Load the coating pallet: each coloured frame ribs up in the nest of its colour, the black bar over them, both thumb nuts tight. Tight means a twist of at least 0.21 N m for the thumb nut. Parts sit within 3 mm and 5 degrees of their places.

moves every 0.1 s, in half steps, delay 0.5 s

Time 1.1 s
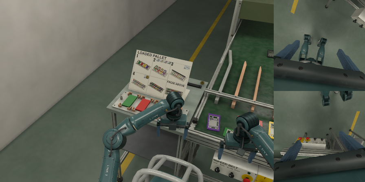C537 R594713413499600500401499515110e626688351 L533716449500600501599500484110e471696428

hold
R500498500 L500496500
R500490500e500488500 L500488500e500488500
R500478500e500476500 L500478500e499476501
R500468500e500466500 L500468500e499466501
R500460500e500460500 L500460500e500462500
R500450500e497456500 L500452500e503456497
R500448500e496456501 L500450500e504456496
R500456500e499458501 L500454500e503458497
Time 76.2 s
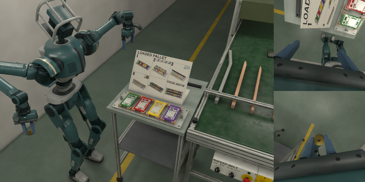C537 R350745483505598481403500475027e288666533 L480698645500600500457500410110e459672710

L522518558500450500460
L523522568500436500460
L524522569500426500460
L524520569500422500462e466524531
L523520565503422500500e465518530
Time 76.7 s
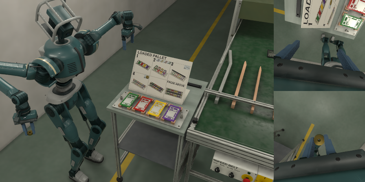C537 R350745483505598481403500475027e288666533 L481699648500600500464500407106e457675713

L522522561501422499500e469516523
L523526556500422500500e475524520
L522530552500422500500e479528516
L522536547503424500500
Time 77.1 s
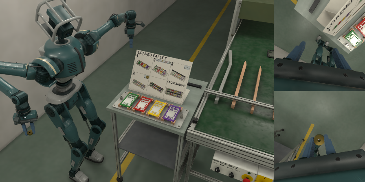C537 R350745483505598481403500475027e288666533 L486703663499600500514500401070e451682721

L521536541501426499500
L521542535500424500500
L521548530500422500500
L520554522500422500500
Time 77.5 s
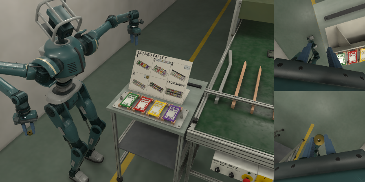C537 R350745483505598481403500475027e288666533 L491709676499600499568500427045e445688726

L518558515500424500500
L518562507501424499500
L517566500501422499500
L518570493500422500500
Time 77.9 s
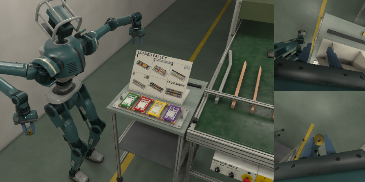C537 R350745483505598481403500475027e288666532 L495718684500600499597500477045e442694727

L518572487500422500500
L515574482500426500500
L514576480500432500500
L514574480500452500500
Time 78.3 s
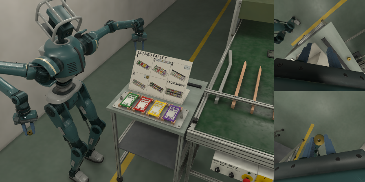C537 R350745483505598481403500475027e288666532 L499731687500600500594500535045e441698728

L513568482499476499500e521492490
Re499506501 L510554484499492499500e517504489
L507540487
L506528491
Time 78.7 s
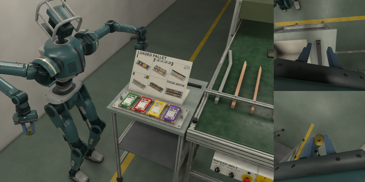C537 R350745483505598481403500475027e288666532 L503748684499600500559500581045e443695727

L503510497
hold
hold
L516502493
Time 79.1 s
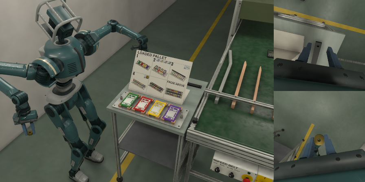C537 R350745483505598481403500475027e288667533 L506761680500600500544500590045e447694724

L535508484
L554512474
L565514468
L573516466
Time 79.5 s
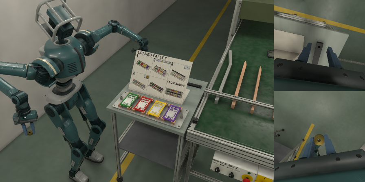C537 R350745483505598481403500475027e288667533 L506763680500600500545500590045e448694724

L575518464
L575518464500498497500
L575516464
L568518468
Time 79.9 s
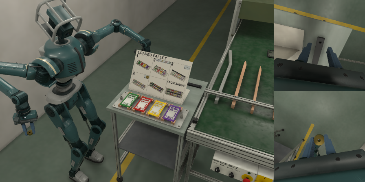C537 R350745483505598481403500475027e288667533 L513765677500600500545500590045e455691719

L555522476
L537528483
L521530490
L511524497
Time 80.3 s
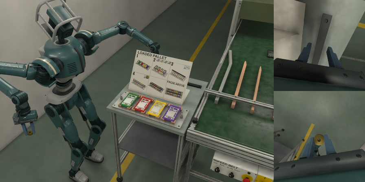C537 R350745483505598481403500475027e288667533 L530768669500600500544500590045e468690704

L506516500
hold
hold
L499500499500500500460
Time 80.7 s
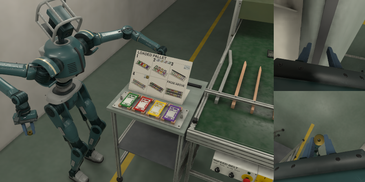C537 R350745483505598481403500475027e288667533 L542773663500600500544500590045e477694691

L500500500500500500460
L500500500500500500460
hold
hold
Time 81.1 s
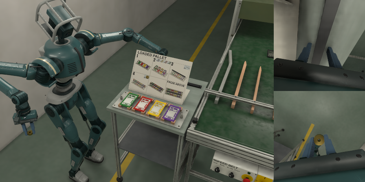C537 R350745483505598481403500475027e288667533 L543777663500600500544500590045e478696688

hold
hold
hold
L500484500
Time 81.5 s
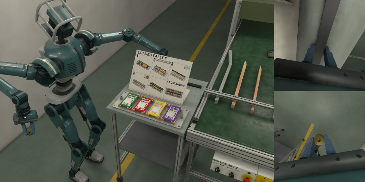C537 R350745483505598481403500475027e288667533 L543777663500600500544500590026e478696688

L499466501
L499446501
L499428501e493464516
L494412503e490454518
L490400504
L486396509
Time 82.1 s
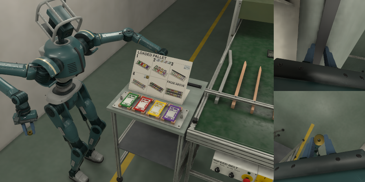C537 R350745483505598481403500475027e288667533 L543775663500600500544500590025e477695689

L486396509
L482398510500500500500
L479398510
L477398511
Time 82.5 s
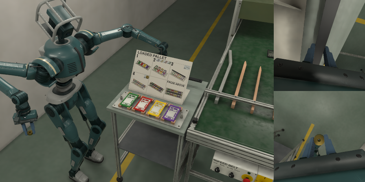C537 R350745483505598481403500475027e288667533 L542758663500600500544500590025e475686693

L477402511
L479412510
L482420510e487470504
L484430507e489470500
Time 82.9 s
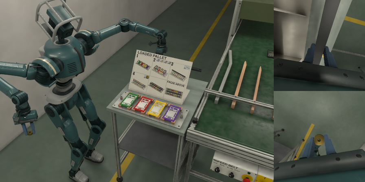C537 R350745483505598481403500475027e288667533 L538736665500600500544500590025e470678698

L486440506
L489454506
L493464504
L497478503
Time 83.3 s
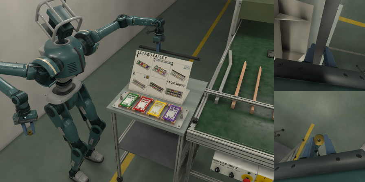C537 R350745483505598481403500475027e288667533 L534717668500600500544500590025e468674701

hold
hold
hold
B496502503
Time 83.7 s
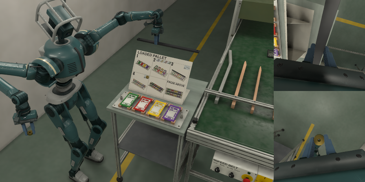C537 R350745483505598481403500475027e288667533 L530703669500600500544500590025e465668700

B485506511
B473510520
B469512523
B475510518
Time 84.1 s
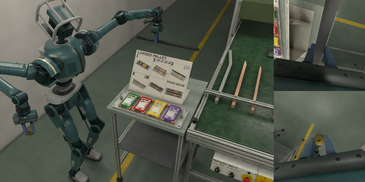C537 R350745483505598481403500475027e288667533 L530702670500600500544500590025e465668700

hold
hold
hold
hold
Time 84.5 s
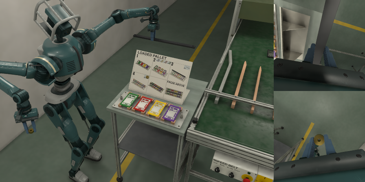C537 R349745490506598481405500470027e285667536 L519702685500600500539500592025e454668712

hold
L499498501
hold
hold
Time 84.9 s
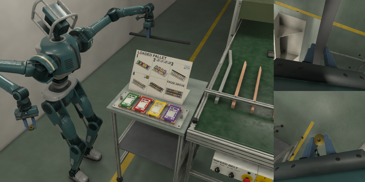C537 R350746491506598481405500469027e284667537 L517702688499600500538500592025e451668716

hold
hold
L497500483
L493500465
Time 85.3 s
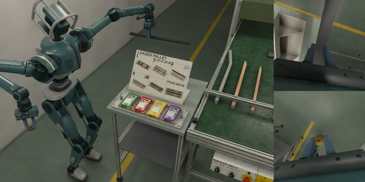C537 R349745492507598481405500469027e284667537 L517702689500600500538500592025e451668716

L488498444
L485500427
L484500411499502499500
L481500400
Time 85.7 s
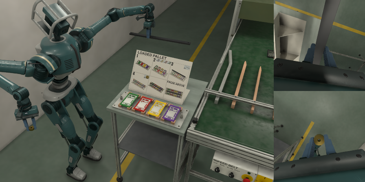C537 R349745492507598481405500469027e284667537 L517702688500600500538500593025e451668715

L480502395499502501500e520482455
L480500395e518478448
L481500394499502499500
L480500395
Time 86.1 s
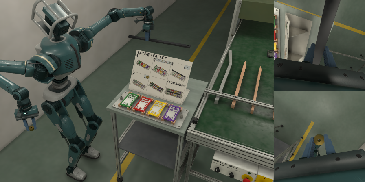C537 R349745492507598481405500469027e284667537 L514702675500600500538500592025e452667713

L480502395499502499500
L481502397499502499500
L481500397499504499500
L480500395
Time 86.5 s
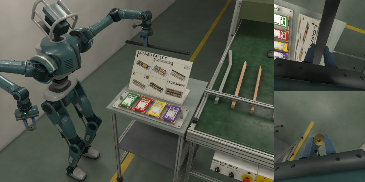C537 R349745492507598481405500469027e284667537 L510702649499600500539500592025e457662700

L480500395e507490417
L481502397499502499500e502492412
L481506397e499498412
L481514397499502499500
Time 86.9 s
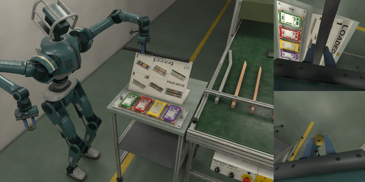C537 R349745492507598481405500469027e284667537 L505703626500600500541500591025e461660685

L481528403
L482544410499502499500
L487564425
L488582441499502499500
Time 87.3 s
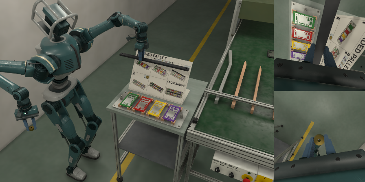C537 R349745492507598481405500469027e284667537 L501704603500600500542500591025e462659665

L493594462499502499500
L497598477
L499598490
L499594499499502499500
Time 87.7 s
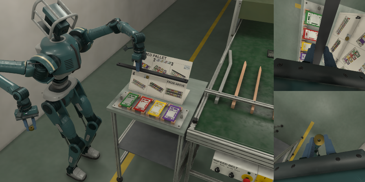C537 R349745492507598481405500469027e284667537 L497714583500600500543500590025e461665648

L500584500
L501572501
L500560500
L500550500
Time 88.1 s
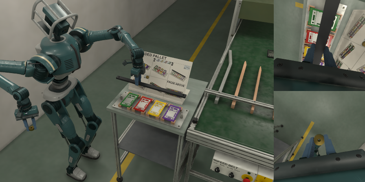C537 R349745492507598481405500469027e284667537 L496735577500600500544500590025e463675643

L500538500e500512494
L500526500
L500512500
hold
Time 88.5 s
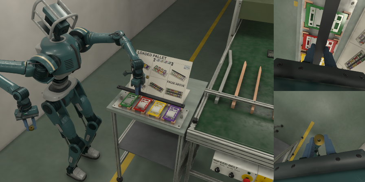C537 R349745492507598481405500469027e284667537 L496751577500600500545500589025e465682643

hold
hold
hold
hold
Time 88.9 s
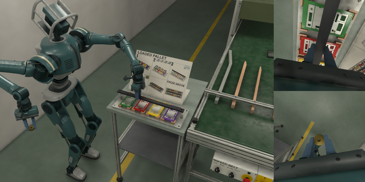C537 R349745492507598481405500469027e284667537 L496759577500600500545500589025e465686642

L501496499
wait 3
L501500501
L506502503
L507506504
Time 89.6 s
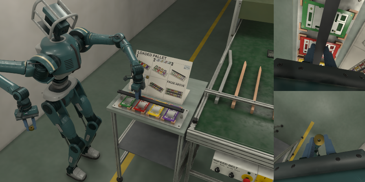C537 R349745492507598481405500469027e284667537 L497759577500600500545500589025e465686642

L509506503500498500500
L506506503
L501508501
L501510501
L501510501
L501510499
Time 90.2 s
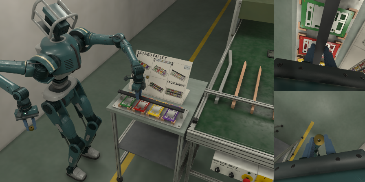C537 R349745492507598481405500469027e284667537 L497759577500600500545500589025e465687642

L501510499
L500508500
L500510500
L500510500
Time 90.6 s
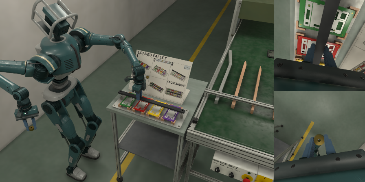C537 R349745492507598481405500469027e284667537 L498762578500600500544500590025e465688642

L500510500
L500510500
L500510500
L500508500
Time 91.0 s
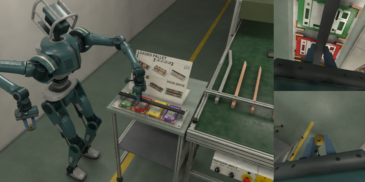C537 R349745492507598481405500469027e284667537 L498764578500600500544500590025e465689642

L499510501
L499512501
L499514501
L499510501
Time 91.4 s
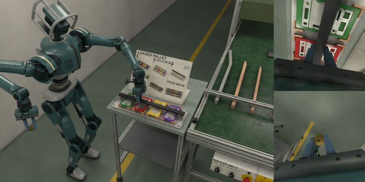C537 R349745492507598481405500469027e284667537 L498767577500600500544500590025e465691642

hold
hold
L500506503
L501506507503496503500
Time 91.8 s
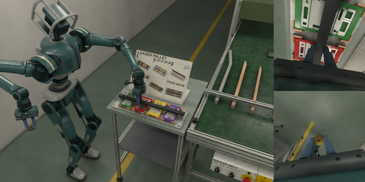C537 R349745492507598481405500469027e284667537 L498769577502600499544500590025e465692642

L501506510503494503500
L499506507503496503500
L496506501503500503500
L493506496503502503500
L493506493501504504500
L496506496500502503500
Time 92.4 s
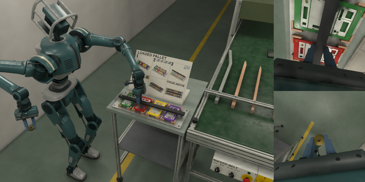C537 R349745492507598481405500469027e284667537 L498769578501600499544500590025e466692642

L501500499499500499500
L504500501499496499500
L507502504499494499500
L507502501499496499500
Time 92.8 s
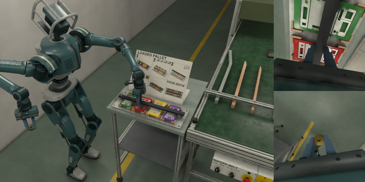C537 R349745492507598481405500469027e284667537 L498770577500600501545500590025e465693641

L504504499500500497500
L501504496500502497500
L499506496499504499500
L500504500499502499500
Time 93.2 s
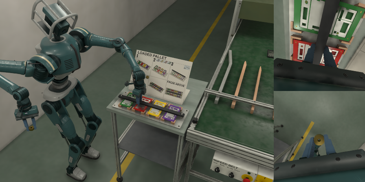C537 R349745492507598481405500469027e284667537 L498770578499600500544500590025e465693641

L501504504499500499500
L500506503499498499500
hold
hold
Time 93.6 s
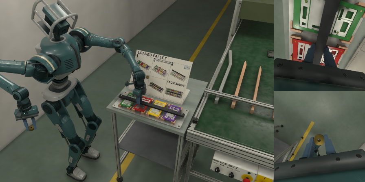C537 R349745492507598481405500469027e284667537 L498770577499600500545500589025e465694640

L500500500500500500500
hold
hold
hold
L500498500
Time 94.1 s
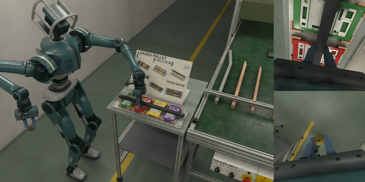C537 R349745492507598481405500469027e284667537 L498770578500600500545500589025e465693641

hold
hold
hold
L500500500500500500519
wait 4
L500488500
L500468500
L500436503
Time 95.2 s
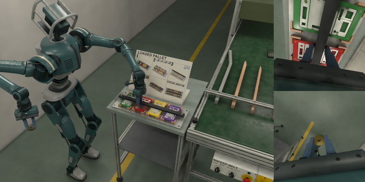C537 R349745492507598481405500469027e284667537 L498770578499600500545500589038e465693641

L500408506
L501390513501498499500
L502384521
L503380525500500500500
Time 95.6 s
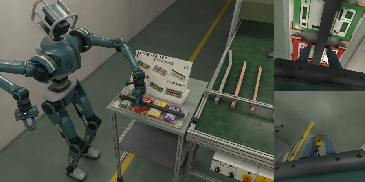C537 R349745492507598481405500469027e284667537 L498769578499600500545500589044e465693641

L504380530
L506386542
L510394558
L517408576
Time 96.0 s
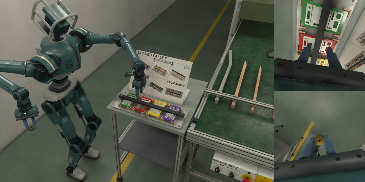C537 R349745492507598481405500469027e284667537 L499747580501600500544500590044e465678647

L523426593e493462572
L528446606
L529460613
L530474617
